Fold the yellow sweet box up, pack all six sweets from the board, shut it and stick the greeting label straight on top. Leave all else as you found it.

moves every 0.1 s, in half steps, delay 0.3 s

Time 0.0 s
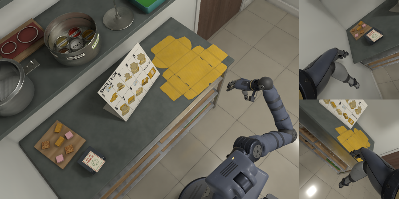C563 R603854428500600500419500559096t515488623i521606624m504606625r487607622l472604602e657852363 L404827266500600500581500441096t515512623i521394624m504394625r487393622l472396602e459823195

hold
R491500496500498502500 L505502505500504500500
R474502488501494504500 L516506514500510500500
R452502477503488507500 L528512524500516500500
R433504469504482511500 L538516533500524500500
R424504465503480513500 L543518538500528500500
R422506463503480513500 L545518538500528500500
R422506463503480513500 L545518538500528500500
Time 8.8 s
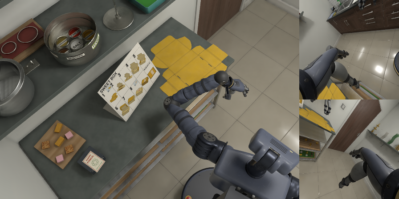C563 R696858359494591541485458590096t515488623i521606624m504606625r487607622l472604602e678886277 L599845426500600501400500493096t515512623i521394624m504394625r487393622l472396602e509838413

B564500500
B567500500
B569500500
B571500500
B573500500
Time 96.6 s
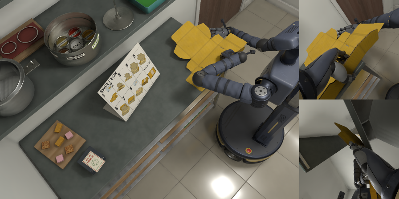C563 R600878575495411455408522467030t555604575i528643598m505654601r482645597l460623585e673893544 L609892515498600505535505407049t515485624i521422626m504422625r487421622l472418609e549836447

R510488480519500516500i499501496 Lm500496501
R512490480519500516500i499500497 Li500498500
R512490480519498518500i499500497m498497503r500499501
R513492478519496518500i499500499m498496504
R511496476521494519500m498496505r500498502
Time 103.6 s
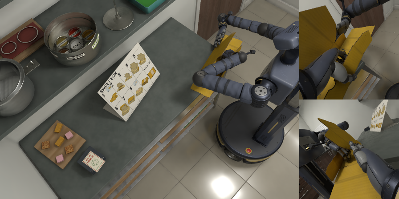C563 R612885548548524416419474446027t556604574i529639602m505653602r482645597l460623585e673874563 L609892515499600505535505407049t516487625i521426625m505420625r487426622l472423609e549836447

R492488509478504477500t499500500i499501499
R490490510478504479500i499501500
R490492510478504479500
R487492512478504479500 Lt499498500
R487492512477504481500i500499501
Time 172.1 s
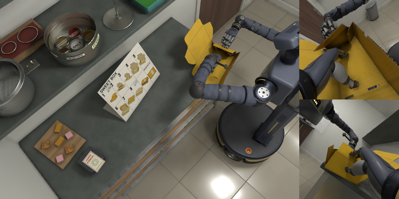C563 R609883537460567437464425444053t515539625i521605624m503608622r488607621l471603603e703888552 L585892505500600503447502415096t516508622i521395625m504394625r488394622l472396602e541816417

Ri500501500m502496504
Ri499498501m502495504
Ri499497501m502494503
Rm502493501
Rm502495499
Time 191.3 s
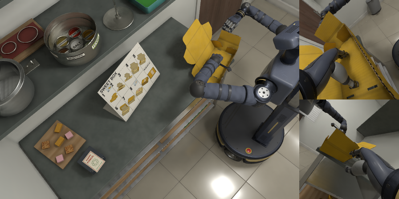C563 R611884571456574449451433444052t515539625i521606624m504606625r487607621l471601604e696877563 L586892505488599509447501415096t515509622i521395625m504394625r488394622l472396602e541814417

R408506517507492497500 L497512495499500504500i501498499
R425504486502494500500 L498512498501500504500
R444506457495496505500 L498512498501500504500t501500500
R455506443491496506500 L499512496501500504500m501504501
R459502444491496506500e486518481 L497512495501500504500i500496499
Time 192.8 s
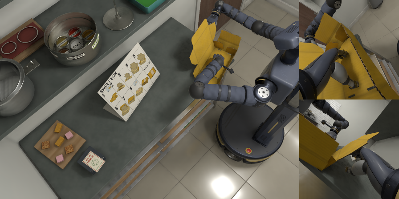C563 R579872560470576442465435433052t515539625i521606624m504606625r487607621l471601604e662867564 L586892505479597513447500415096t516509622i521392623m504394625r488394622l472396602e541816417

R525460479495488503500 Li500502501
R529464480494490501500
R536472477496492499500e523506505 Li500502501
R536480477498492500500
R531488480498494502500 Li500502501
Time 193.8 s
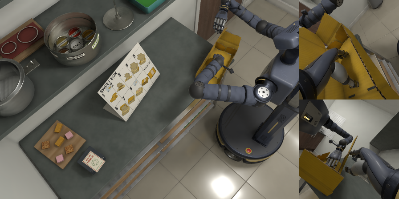C563 R594856549478572434477431432051t515539625i520605624m504606625r487607621l471601604e669869565 L586892505479597514447500415096t516509623i521394624m504394625r488394622l472396602e541816417

Ri504503499
Ri504505498
Ri503507498 Lm500500501
Ri502507497 Li501501500
Ri500506497
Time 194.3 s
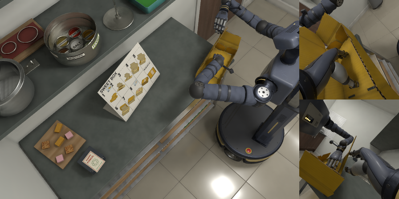C563 R594856549478572434477431432051t515539625i522604625m504606625r487607621l471602604e669869565 L586892505479597513447500415096t516509622i521395624m504394625r488394622l472396602e541816417

Ri499503499
Ri497495502 L497514497t503499500
Ri498493503 Lm500499500
Ri499493503 Li501499500
Ri502492503
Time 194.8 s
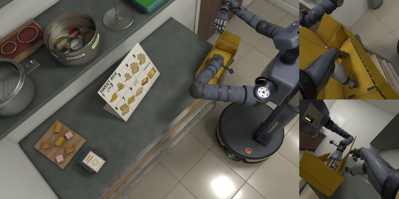C563 R594856549478572434477431432054t515539625i521611622m504606625r487607621l471602604e669869565 L586892505479597514447501416096t516509622i521396625m504394626r488394622l472396602e540816417

Ri504491503 Li501499500
Ri506493502 Li500499500
Ri506497501 Lm501499500
Ri505503499
Ri502505499
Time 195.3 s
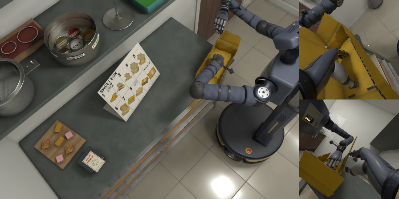C563 R594855549478572434477430432049t515539625i521601626m504606625r487607621l471602604e669869565 L586892505479597514447501415096t516509622i521394624m504394626r488394622l472396602e541816417

Ri499506498
Ri495507497 Li501501500
Ri493508496
Ri494511495 Lm500500499
Ri498511495
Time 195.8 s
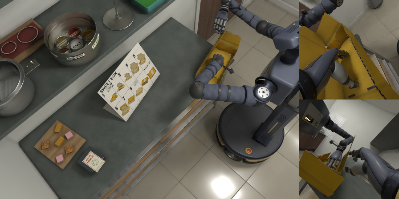C563 R594856549478572434477431432050t515539625i521603625m504606625r487607621l471602603e669869565 L586892505479597514447500415096t516509622i521394624m504394625r488394622l472396602e541816417

Ri505510496
Ri510503499 Lm500500501
Ri510496502 Li500502501m500500501
Ri509488505
Ri507490504 Li500503500
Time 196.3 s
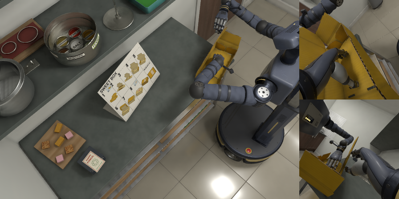C563 R594856549478572434477431432056t515539625i518613621m503606625r487607621l471603603e669869565 L586892505479597513447500415096t516509622i521393623m504394625r488394622l472396602e541816417

Li501504501
Li501505501
Li500508503
Li500510503
Ri501500500 Li500511503
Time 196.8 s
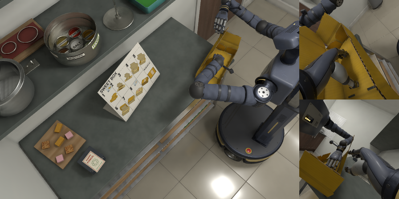C563 R594855549478572434477430432051t515539625i528604625m504606625r487607621l471603603e669869565 L586892505479597514447500416096t516509622i521394623m504394625r488394622l472396602e541816417

hold
Li501512503
Li501513503
R498500500
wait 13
R500502500
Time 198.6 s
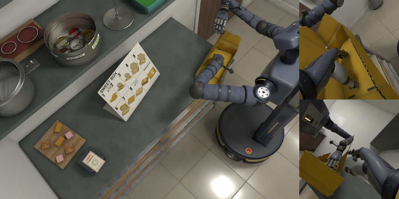C563 R594856549478572434477430432051t515539625i528604625m504606625r487607621l471603603e669869565 L586892505480597514446501416096t516510622i521396624m504394625r488394622l472396602e540816417

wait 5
R493516505
R488534508502502500500 L495514497497498497500
R483554513504502499500 L495512497495498495500
R480568518 L495512497493500494500i501512503
R478574518504500499500 L495512497493500494500
R481576514506502499500 L495514497493498494500e502490509
R485578511507502497500 L497514495493498494500
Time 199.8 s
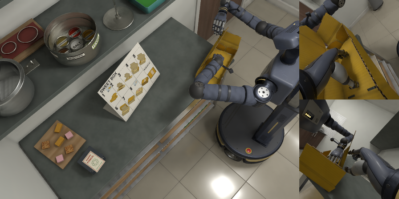C563 R591866552478573435476432431051t515539625i528605625m504606625r487607621l471603603e668871563 L586892505483598512447501416096t516510622i521397625m504394625r488394622l472396602e541815417

R490576510507500497500 L497512495493500494500
R492564507 L497512497493500494500
R497548503 L497512497493500494500
R502528502504498499500 L497512495491500494500
R502512500 L497512497490500492500
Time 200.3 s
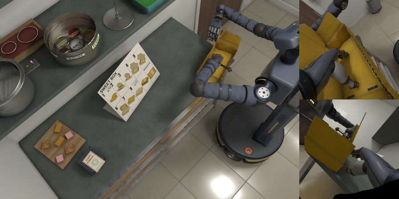C563 R588883555478575438474434429052t515539625i526606624m504606625r487607621l471603603e664873561 L586892505488599509447501416096t516510622i521398625m504394625r488394622l472396602e541812418

L495512497490498490500
L495512497488498487500
L495512497488500487500e500510508
L497512497488500489500
L498512498491500494500i499505501
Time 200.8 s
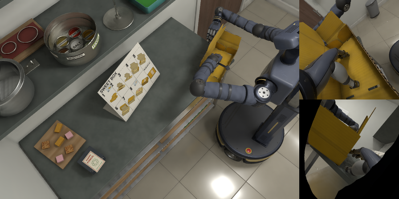C563 R587888556479576438474435429053t515539625i526609623m504606625r487607621l471603603e664873560 L585892505497600504447502415096t517509622i522402626m504393625r488394622l472396602e541813418

Lt499501501
Lt498502501i499502500
L499512496i499501500m500501501
Lt498500500i499500500
Lt498499500
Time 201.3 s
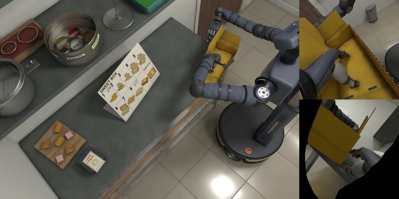C563 R587888556479576438474435429053t515539625i526609623m504606625r487607621l471603603e664873560 L585892506504600500447502415094t518508623i521405627m504393625r488394622l472396602e541814418

Li499500500
Lt498499500i499499500
Li500499499m500502501
Li500498499
hold
Li500500501
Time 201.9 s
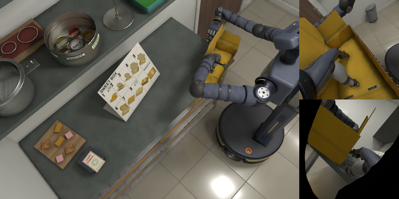C563 R587888556479576438474435429053t515539625i526609623m504606625r487607621l471603603e664873560 L585892505504600500447502415096t516509623i520404627m504393625r488394622l472396602e541814418

Lt498499499i500494499
Li501492498m500503501
Lt497499500i501492498
Li500495498
Lm501504502
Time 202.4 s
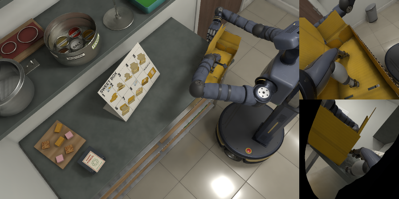C563 R587888556479576438474435429053t515539625i526609623m504606625r487607621l471603603e664873560 L585892505504600500447502415096t516509623i521398626m504392625r488394622l472396602e541814418

Li500499500
hold
Lt499499500
hold
hold
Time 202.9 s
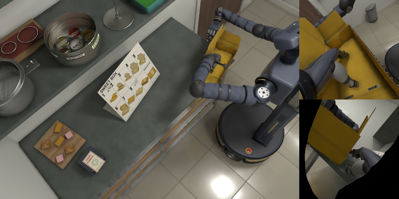C563 R587888556479576438474435429053t515539625i526609623m504606625r487607621l471603603e664873560 L585892505504600501447502415096t515509623i521395625m504393625r488394622l472396602e541814418

Lt500499500
Lm500504502
hold
hold
Lm500505501
hold
Lt500499500
hold
Lm499505501
Lt501499500
hold
hold
hold
Lm500505502
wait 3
Lm500506502
hold
Lt501499501
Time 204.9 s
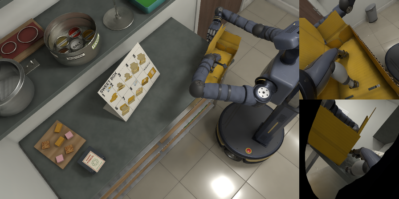C563 R587888556479576438474435429053t515539625i526609623m504606625r487607621l471603603e664873560 L585892506504600501447503415096t515509623i521395624m504394625r488394622l472396602e541815418

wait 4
Lm499505501
hold
hold
R504502509502500500500
R509500524502502502500
R515498544500504502500e511482517
R523496556497508503500 Lm500506501
R531488558493510505500i501498501
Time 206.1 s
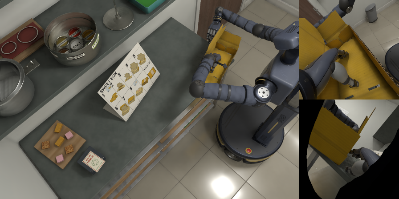C563 R588888558478576439473435429053t515539625i528609623m504606625r487607621l471603603e664872561 L585892505504600501447502415096t515508623i521395624m504393625r488394622l472396602e541815418

R542484554491512504500 Lt502499500
R551482550489514506500
R560482544487514505500
R566482516484514507500
R568484486484512509500
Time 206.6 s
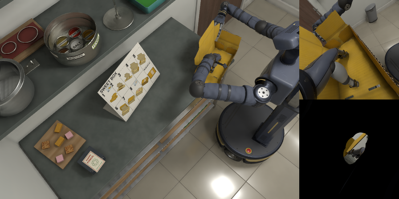C563 R598884572469570436469429437050t515539625i530603625m504606625r487607621l471603603e671870565 L585892506504600500447502415096t516508623i521395624m504393625r488394622l472396602e541815418

R569488466484510509500e599544476
R564490456486508507500
R554494448486504507500
R541498443486500509500 Lm500505502
R528500453488500508500 Lt501498501
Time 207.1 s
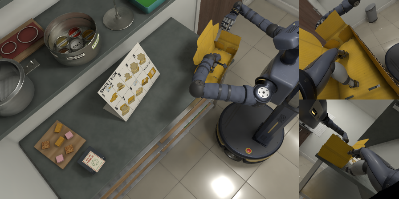C563 R615880568457559432469419450050t515539625i530603625m504606625r487607621l471603603e695880561 L585892506504600500447502415096t516509623i521395624m504394625r488394622l472396602e541815418

R520500465491500504500
R510500482
Lm500506502
Lt500499500
hold
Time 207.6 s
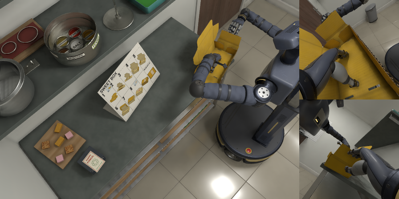C563 R623879557453551428473414457050t515539625i530603625m504606625r487607621l471603603e706886553 L585892505504600501447502415096t516508623i521395624m504393625r488394622l472396602e541814418

hold
Lm500506501
Lt500500499
hold
hold
Lt500500501
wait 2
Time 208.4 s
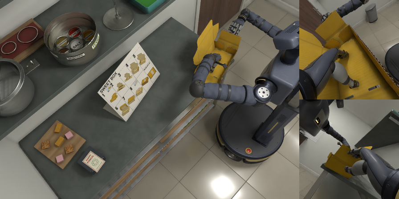C563 R623879557453550427473414458050t515539625i530603625m504606625r487607621l471603603e706886553 L585892506504600501447503415096t516508622i521395624m504394625r488394622l472396602e541815418

hold
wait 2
Lt500500499
hold
Lm500505502
hold
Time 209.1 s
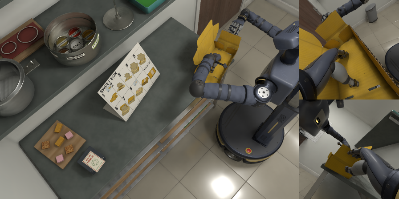C563 R623879557453550427473414458050t515539625i530603625m504606625r487607621l471603603e706886553 L585892506504600501447502415096t516508623i521395624m504394625r488394622l472396602e541814418

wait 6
Lm501505501
hold
hold
hold
hold
Lt499500500
hold
Lm500506501
hold
hold
hold
hold
Lm500505502
hold
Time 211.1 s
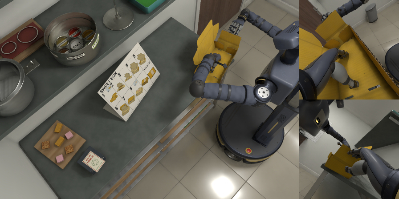C563 R623879557453550427473414458050t515539625i530603625m504606625r487607621l471603603e706886553 L585892505504600501447503415096t516508622i521395624m504393625r488394622l472396602e541814418

hold
Lm500506502
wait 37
Lm500506501
hold
hold
hold
hold
hold
Lt500499500
R497500497
R490498490 Lm501506502
R484494480503500497500
R480486471510500492500
R478478467516500491500e507486514
R479476465519500490500 Lm500506502
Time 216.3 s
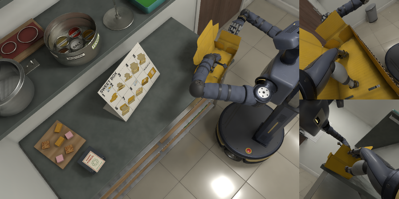C563 R621878555454551428472414457050t515539625i530603625m504606625r487607621l471603603e705886553 L585892506504600501447503415096t516508622i521395624m504394625r488394622l472396602e541814418

R478480467519500488500
R476484466519500488500
R476488466519500488500m501501500
R478492469521502488500m501502500
R481496473521502488500
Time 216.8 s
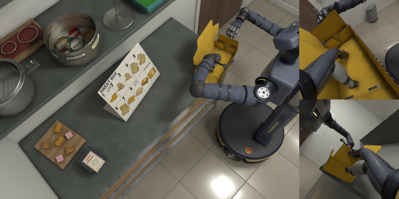C563 R615873546460567437464426443050t515539625i530603625m504606625r487607621l471603603e706883557 L585892506504600501447503415096t516508622i521395624m504394625r488394622l472396602e541815418

R486500479521500488500m501502500
R487504483519500488500m500502500
R487510483519500488500 Lm500506501
R489512485519500488500m498501499
R492512488516500491500m498500499
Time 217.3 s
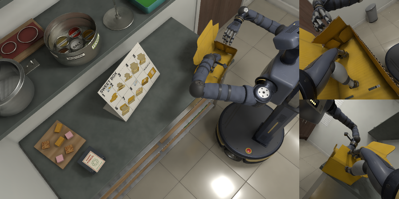C563 R611873540469582452456443431051t515539625i530603625m505607625r487607621l471603603e703878561 L585892506504600501447503415096t516508622i521395624m504394625r488394622l472396602e541815418

R493510492509500494500m497498500
Rm498497501
R496504499502500498500m498495502
Rm500494502
Rm501494503
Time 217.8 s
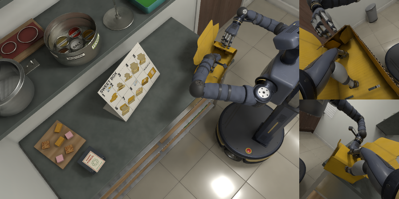C563 R610876537475589461452454425051t515539625i530603625m503608624r487607621l471603603e701876563 L585892506504600501447503415096t515508622i521395624m504394625r488394622l472396602e541815418

Rm502494502
Rm502494501
Rm503494500
Rm502495499
Rm501498498
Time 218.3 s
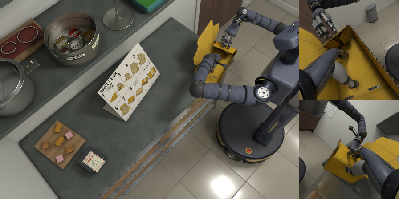C563 R610876537475589462452454425050t515539625i530603625m505604626r487607621l471603603e700876563 L585892506504600501447503415096t516508622i521395624m504394625r488394622l472396602e541815418

Rm500501498
Rm498503499
R500502500m497505501
Rm496503502
Rm496500502 Lm500505502
Rm498498502
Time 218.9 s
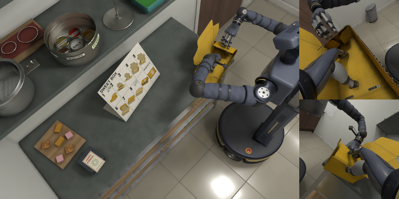C563 R610876537475589462452454425052t515539625i530603625m503608624r487607621l471603603e701876563 L585892506504600501447503415096t516508622i521395624m504394625r488394622l472396602e541815418

Rm500497502
Rm503495501
Rm505494500
Rm507495499
Rm506496498
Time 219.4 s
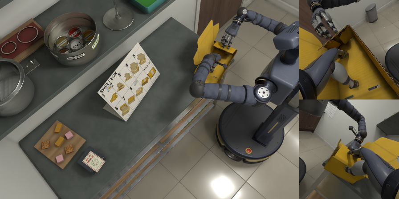C563 R610876537475589462452454425051t515539625i530603625m502608626r487607621l471603603e701876563 L585892505504600501447503415096t516508622i521395624m504394625r488394622l472396602e541815418

Rm502498498
Rm498501499
Rm493503501
Rm491502502
Rm491500502
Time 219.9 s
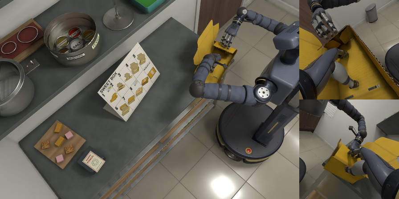C563 R610876537475589462452454425050t515539625i530603625m508604624r487607621l471603603e701876563 L585892505504600501447503415096t516508622i521395624m504394625r488394622l472396602e541815418

Rm493499502 Lt501500500
Rm498499502
Rm504498501 Lm501506501
Rm509497500
Rm509497499
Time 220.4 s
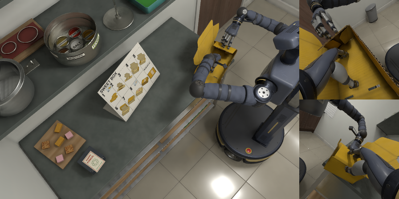C563 R610876537475589462452454425051t515539625i530603625m498607626r486607622l471603603e701876563 L585892505504600501447503415096t516508622i521395624m504394625r488394622l472396602e541815418

Rm509498498
Rm506499498
Rm501499498
Rm494500500
Rm491500501 Lm500505502
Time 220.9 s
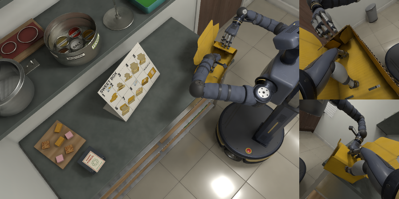C563 R610876537475589462452454425051t515539625i530603625m511606624r487607621l471603603e701876563 L585892506504600501447503415096t516508622i521395624m504394625r488394622l472396602e541815418

Rm491499503
Rm491496503
Rm494496503
Rm498497502 Lt500500501
Rm504498501
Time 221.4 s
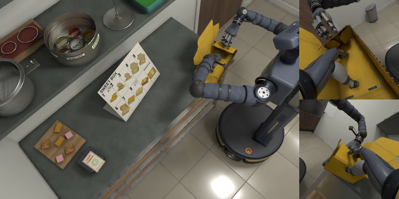C563 R610876537475589462452454425051t515539625i530603625m500606626r487607621l471603603e701876563 L585892506504600501447503415096t516508622i521395624m504394625r488394622l472396602e541815418

Rm509498499
Rm509500498 Lm500505501
Rm509503496 Lt499500499
Rm506503496
Rm500502498
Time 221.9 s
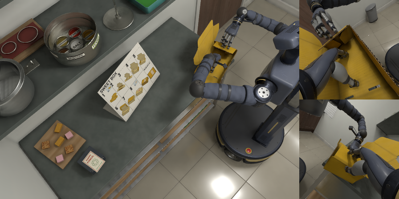C563 R610876537475589462452454425050t515539625i530603625m507606625r487607621l471603603e701876563 L585892506504600501447502415096t516508623i521395624m504394625r488394622l472396602e541814418

Rm494500501
Rm494499503
Rm496498502
Rm497497502
Rm496495502
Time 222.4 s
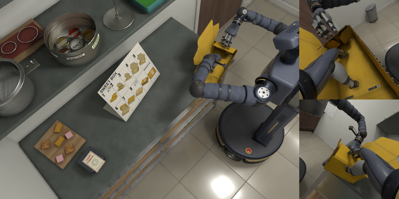C563 R610876537475589462452454425052t515539625i530603625m506608624r487607621l471603603e701876563 L585892506504600501447503415096t516508622i521395624m504394625r488394622l472396602e541815418

Rm496494503
Rm497494502
Rm500495501
Rm502496500
Rm505498498
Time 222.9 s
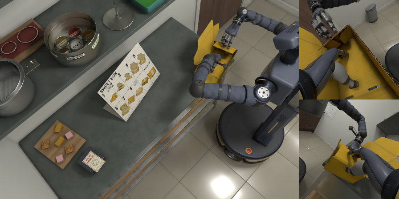C563 R610876537475589462452454425050t515539625i530603625m501605627r487607621l471603603e701876563 L585892505504600501447503415096t516508622i521395624m504394625r488394622l472396602e541815418

Rm506500497
Rm506502497
R498506500503500497500m504505499
R497512497507500495500m499506501
R495518495512500492500m494501502
R495522493517500489500m491497503 Lt500500501
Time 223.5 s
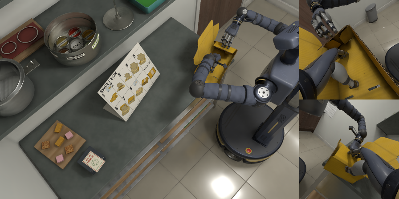C563 R610876537475589462452455425050t515539625i530603625m508605623r487607621l471603603e700876564 L585892506504600501447503415096t516508622i521395624m504394625r488394622l472396602e541815418

R495524493519500488500m491493504
R493522492521500486500m493492503
R493518494521500486500m498492502
R493514496521500486500m504493500
R494512499521500486500m509498499 Lt501500499
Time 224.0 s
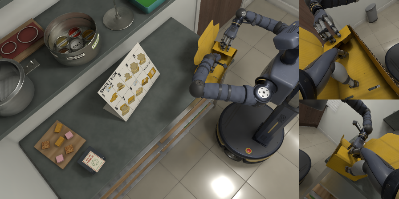C563 R609880536483595473449468420052t515539625i530604625m499607627r487607621l471603603e698874565 L585892506504600501447502415096t516508623i521395624m504394625r488394622l472396602e541814418

R496514499522500484500m509500497
R498516498519500486500m509500497
R500516500517500487500t500502498m507497499 Lm500505502
Rt499499499m503495502
Rt499497499m498493505
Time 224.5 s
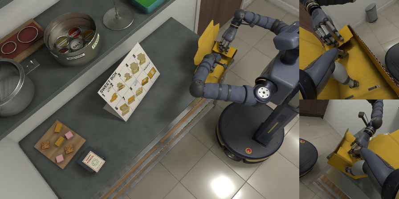C563 R608881536492599489447487417054t515539625i530607624m506608623r487607621l471603603e692870568 L585892505504600501447502415096t516508622i521395624m504393625r488394622l472396602e541815418

Rt499499499m492493505r501499501 Lt500501501m501505502
R502520502t501502499m491493505
Rt501503500m491491504 Lt500499501
R499518504508500493500t501502501m492487503r499500500 Lt500499500m501505501
Rt501505500m494483502r499500499
